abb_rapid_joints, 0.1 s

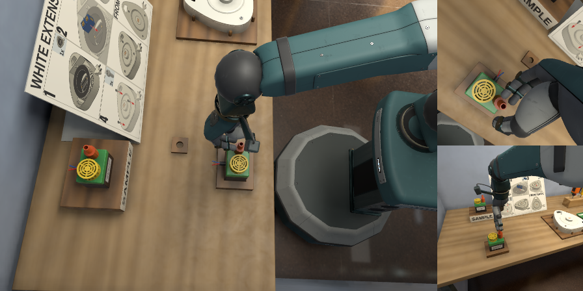R joints -14 25 82 73 13, 536 140 133, -60 -1 -80, 80 1 -60, 30, tips 15 24 124, 24 69 126, 6 69 126. Torso joints 480. Camera 604 366 769, -3 -32 -95, -99 -11 7
MoveAbsJ [-13.8,24.6,82.4,73.0,12.8], vmax, fine, tool0;
g_MoveTo 29.9;
Set_thumb [14.9,24.2,124.3];
Set_index [24.1,69.1,125.7];
Set_middle [6.3,69.0,125.5];
Set_torso [480.0];

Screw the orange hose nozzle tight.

MoveAbsJ [-15.7,26.1,80.4,73.6,-12.3], vmax, fine, tool0;
g_MoveTo 30.0;
Set_thumb [15.0,24.2,124.3];
Set_index [24.0,69.0,125.7];
Set_middle [6.3,69.1,125.6];
